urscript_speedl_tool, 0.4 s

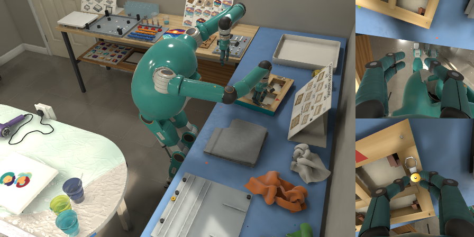R 408 1164 1411, -1 100 -1, -75 -1 -66, 20, tips 0 -19 145, 12 18 147, -12 18 147. L 208 975 1573, 1 100 0, -34 1 -94, 40, tips 0 29 146, 12 -28 147, -12 -28 147. Base. Camera 2027, -4 67 74, 100 7 0

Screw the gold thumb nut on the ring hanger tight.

speedl(in_tool([0.004, -0.002, -0.001, 0.00, 0.00, 0.00]), a=5) # right
rq_move(234) # right
set_thumb([0.000, 0.012, 0.000]) # right
set_index([0.000, -0.012, 0.000]) # right
set_middle([0.000, -0.013, 0.000]) # right
speedl(in_tool([0.000, 0.000, 0.000, 0.00, 0.00, 0.00]), a=5) # left
rq_move(173) # left
set_thumb([0.000, 0.000, 0.000]) # left
set_index([0.000, 0.000, 0.000]) # left
set_middle([0.000, 0.000, 0.000]) # left
set_base([0.000, 0.000, 0.000])
